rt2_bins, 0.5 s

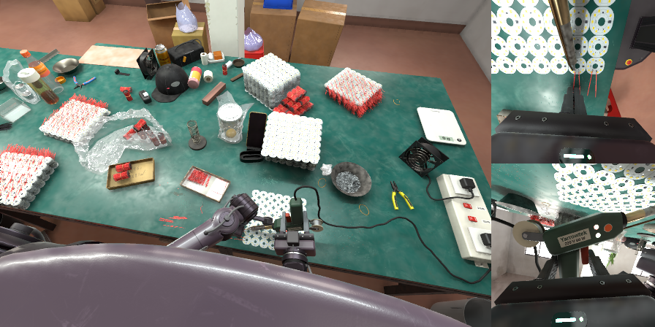R 378 -90 884, 97 5 -22, -12 95 -30, 54. L 340 98 768, 2 16 -99, -100 8 0, 1. Base. Head 12 58. Camera 120 13 1567, 52 11 -85, 21 -98 0

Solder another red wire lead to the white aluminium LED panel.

0 128 127 133 128 128 128 152 128 128 128 128 128 128 255 128 128 128 128 128
